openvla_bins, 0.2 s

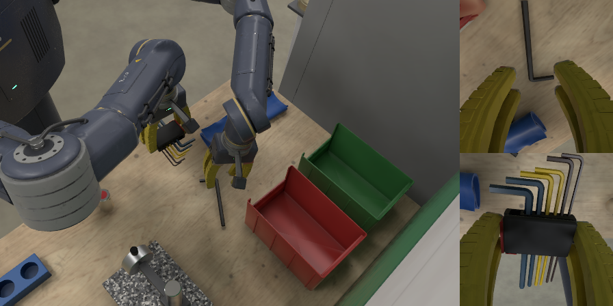R -148 -42 1024, -6 53 85, -79 49 -36, 72. L -20 62 1060, -23 57 79, -95 4 -30, 41. Camera 1929, 6 -52 -85

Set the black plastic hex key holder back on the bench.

128 128 128 128 128 128 143 127 134 137 138 154 120 93
